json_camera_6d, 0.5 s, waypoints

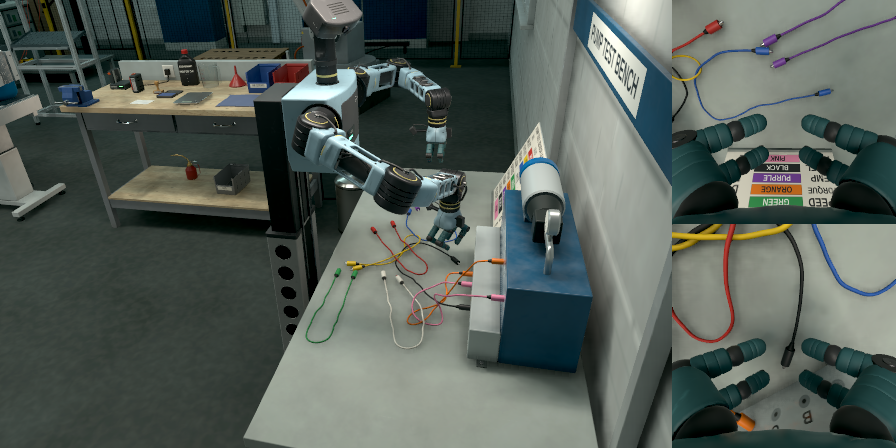R 338 69 1582, 6 86 51, 78 -36 52, 30, tips 19 -23 110, 19 23 109, -19 22 109, -19 -22 109. L 344 -213 1793, 7 87 50, 26 -50 83, 29, tips 19 23 109, 19 -23 110, -19 -23 110, -19 23 110. Base. Camera 917, -6 -86 -50
{"right": {"position": [0.338, 0.069, 1.582], "rotation": [-0.627, -0.365, 0.688, 0.777, -0.358, 0.518], "gripper": 0.030, "thumb": [0.019, -0.023, 0.110], "index": [0.019, 0.023, 0.109], "middle": [-0.019, 0.022, 0.109], "ring": [-0.019, -0.022, 0.109]}, "left": {"position": [0.344, -0.213, 1.793], "rotation": [-0.963, -0.075, 0.259, 0.261, -0.495, 0.829], "gripper": 0.029, "thumb": [0.019, 0.023, 0.109], "index": [0.019, -0.023, 0.110], "middle": [-0.019, -0.023, 0.110], "ring": [-0.019, 0.023, 0.110]}, "base": [0.000, 0.000, 0.000]}

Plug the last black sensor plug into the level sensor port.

{"right": {"position": [0.346, 0.084, 1.591], "rotation": [-0.536, -0.401, 0.743, 0.842, -0.314, 0.438], "gripper": 0.027, "thumb": [0.019, -0.020, 0.108], "index": [0.019, 0.019, 0.107], "middle": [-0.019, 0.019, 0.107], "ring": [-0.019, -0.018, 0.107]}, "left": {"position": [0.344, -0.213, 1.793], "rotation": [-0.963, -0.074, 0.259, 0.261, -0.495, 0.829], "gripper": 0.029, "thumb": [0.019, 0.023, 0.109], "index": [0.019, -0.023, 0.110], "middle": [-0.019, -0.023, 0.110], "ring": [-0.019, 0.023, 0.110]}, "base": [0.000, 0.000, 0.001]}
